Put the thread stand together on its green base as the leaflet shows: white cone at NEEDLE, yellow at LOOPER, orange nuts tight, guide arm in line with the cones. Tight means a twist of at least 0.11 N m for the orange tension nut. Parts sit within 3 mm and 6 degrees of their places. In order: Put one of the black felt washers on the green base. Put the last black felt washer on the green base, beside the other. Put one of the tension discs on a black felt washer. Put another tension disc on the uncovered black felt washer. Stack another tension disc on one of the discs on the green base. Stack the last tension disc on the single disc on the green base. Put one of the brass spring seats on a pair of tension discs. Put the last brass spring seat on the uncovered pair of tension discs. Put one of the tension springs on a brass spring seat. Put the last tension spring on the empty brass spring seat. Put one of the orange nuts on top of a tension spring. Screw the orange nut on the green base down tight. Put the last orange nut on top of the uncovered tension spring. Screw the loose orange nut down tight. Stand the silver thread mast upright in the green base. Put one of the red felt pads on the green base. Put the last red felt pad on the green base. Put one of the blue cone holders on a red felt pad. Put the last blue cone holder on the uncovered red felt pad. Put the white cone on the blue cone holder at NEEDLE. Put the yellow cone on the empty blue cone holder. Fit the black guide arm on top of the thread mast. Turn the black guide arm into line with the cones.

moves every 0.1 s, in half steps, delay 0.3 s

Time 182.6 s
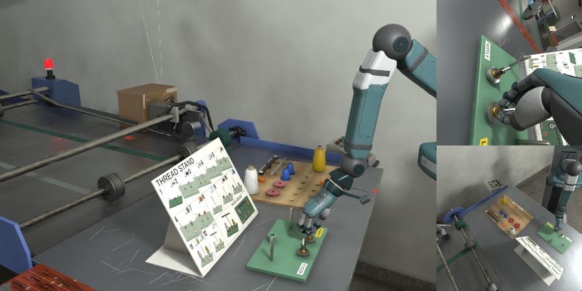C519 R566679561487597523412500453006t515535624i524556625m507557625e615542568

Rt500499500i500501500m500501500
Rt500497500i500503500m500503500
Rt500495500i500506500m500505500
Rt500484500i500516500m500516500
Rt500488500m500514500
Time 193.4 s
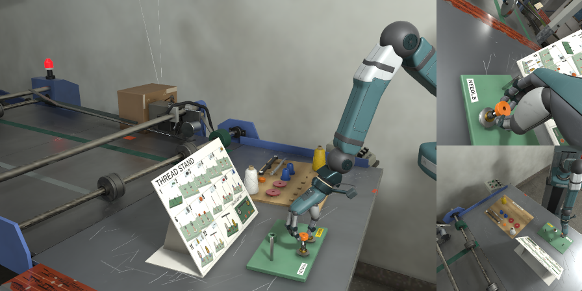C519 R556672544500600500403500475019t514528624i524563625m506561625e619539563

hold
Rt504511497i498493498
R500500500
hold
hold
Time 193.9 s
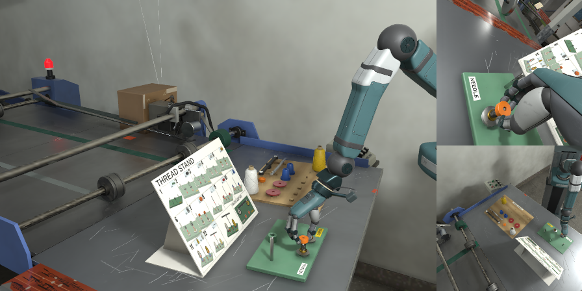C519 R556675544500600500403500475019t514528625i524562625m506561625e617541563

hold
R500500500
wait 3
Rt503510498
Rt502505499i500497499m500499500
Rt500499500i500501500m500501500
Rt500498500i500502500m500503500
Rt500496500i500504500m500505500
Rt501492500i500509500m500512500
Ri500508500m500510500
Rt501497500i500505500
Rm500502500
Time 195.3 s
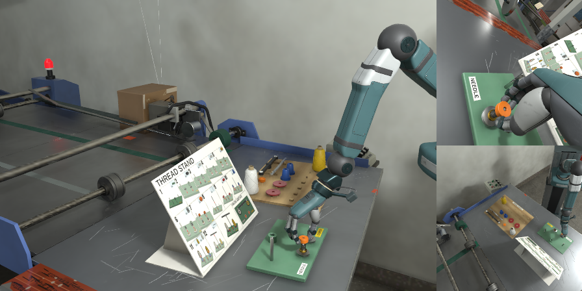C519 R557675544500600500403500475024t514526624i524565625m506563625e617541563

hold
hold
R506500482500496500500
R513502455500490500500
R519502468
R521500509500502500500
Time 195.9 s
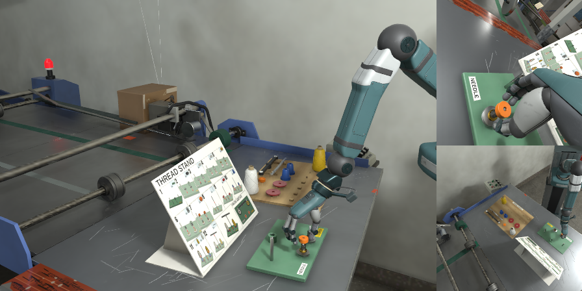C519 R557675543500600500403500475037t515520624i524573625m506573625e617541563

R514498546500510500500
R499500560500514500500
R485502552500512500500
R472502536500508500500
R467500507500502500500i499495500
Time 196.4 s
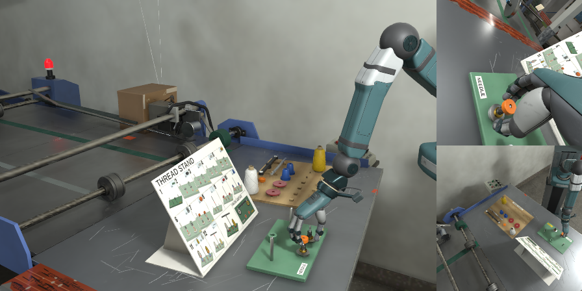C519 R560675544500600500403500475040t515520624i524575626m507576626e618540562

R470500473500496500500i500499500
R484500448500490500500
R501498440500486500500
R517498448501488502500
R528498466501492502500t504507500
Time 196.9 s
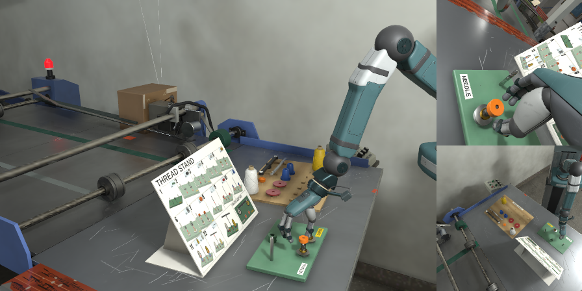C519 R553675545500600500403500478037t515520624i524572625m506573625e616542564

R532500498500498500500
R530500529500504500500t500502500
R518500551500510500500t499500500
R497500561500514500500t500499500
R483502552499514498500t500499500
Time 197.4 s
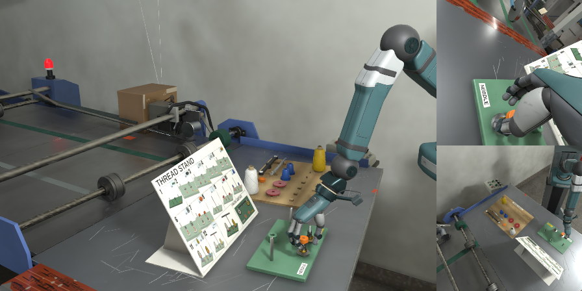C519 R559675538500600500404500471036t516522625i524572625m506573625e618541560

R472500536499510498500m500497500
R469500506500502500500i499496500m500499500
R470500473500494500500i500499500
R485500450500490500500
R501498440500486500500
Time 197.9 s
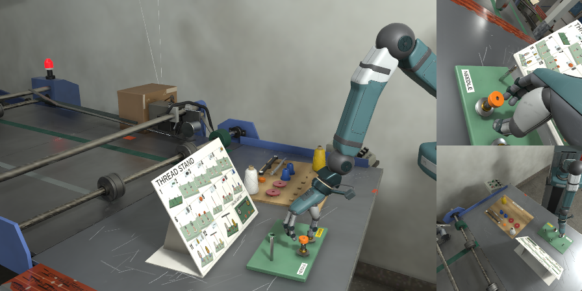C519 R556675549500600500402500480037t515521625i524573625m506573626e617541565

R517498448501488502500
R528500466501492502500t504506500
R532502498500498500500t502505499
R530500529500504500500t501501500
R515498550500510500500
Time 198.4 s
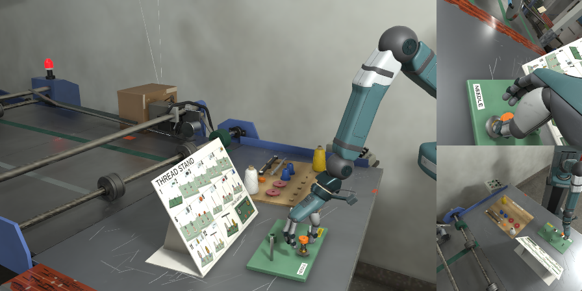C519 R556675538500600500404500471039t514519625i524572625m506573626e617542560

R497500561500514500500t499499500
R483502554499514498500
R472500536499510498500
R468500504500502500500
R470500473500494500500
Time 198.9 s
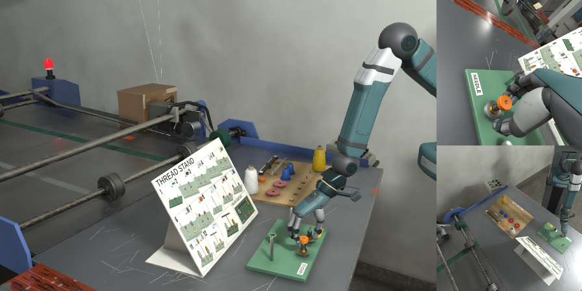C519 R559675547500600500403500477039t515521625i525577626m507574626e618540563

R485500450500490500500
R501498442500486500500
R517498448501488502500t503502500
R528500466501492502500t505506500
R532500496500498500500t503505500
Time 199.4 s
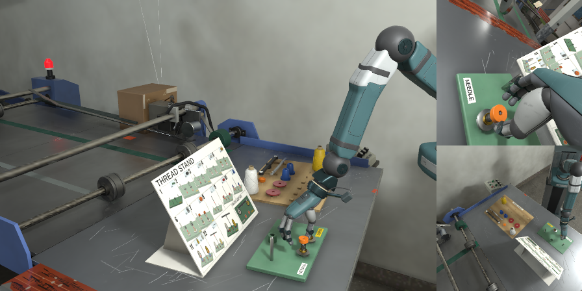C519 R554675543500600500403500475041t511517624i524573625m506573626e616542563

R530500529500504500500t501501500
R518500551500510500500
R499500560500514500500t499499500
R483502552499514498500
R470500537499510498500m500497499
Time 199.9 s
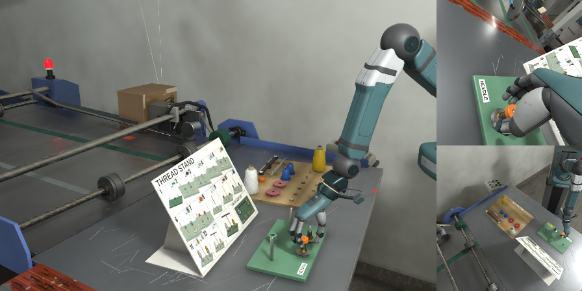C519 R560675541499600500404499472038t516521625i524573625m507575626e618541561

R467500507500502500500i499495500m500499500
R470500473500494500500i499499500
R485500450500490500500
R503498439500486500500i500501500
R519498447500488500500
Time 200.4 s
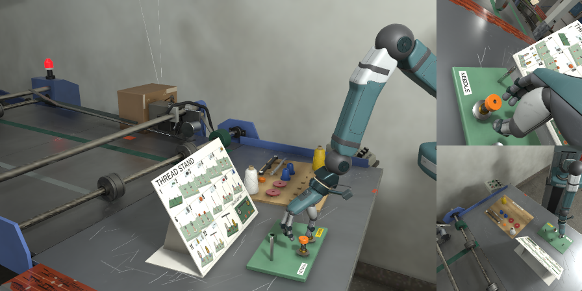C519 R555675548500600500402500479037t515521625i524572626m507572625e616541565

R528500466501492502500t505506500
R527502485500496500500
Rt501502500
Rm500501500
Rt499500500
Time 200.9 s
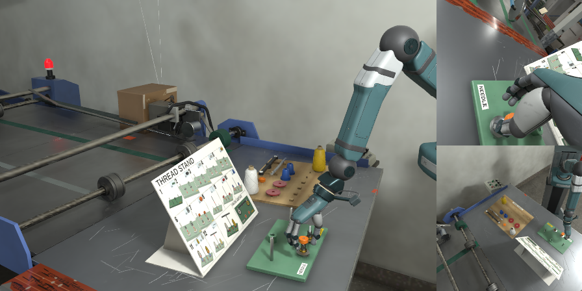C519 R558675537500600500405500470037t515520625i524573626m507572626e617542560

hold
R507498513500502500500
R515498533500506500500
R512500553500510500500
R498500563500514500500
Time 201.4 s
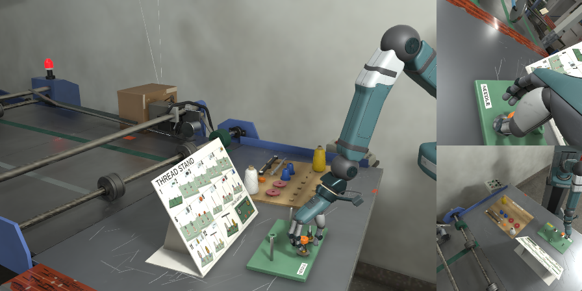C519 R559675537500600500405500470037t515521625i524573626m507573626e618542559

R483502554500514500500m499496499
R470502537m500497499
R467500507i499495499
R470500473500496500500i500499500
R485500450500490500500
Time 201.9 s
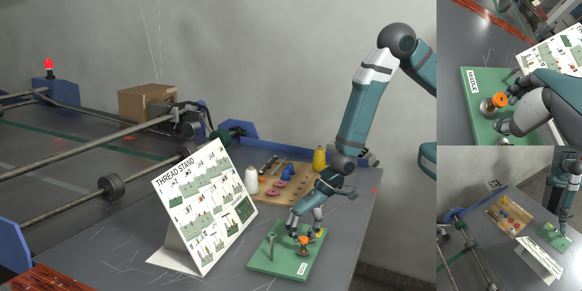C519 R558675548500600500402500479038t515521625i524575626m506573626e617540565

R503498439500486500500
R519498447501488502500
R528500466501492502500t505506499
R532500498500498500500
R530498529500504500500t501501500
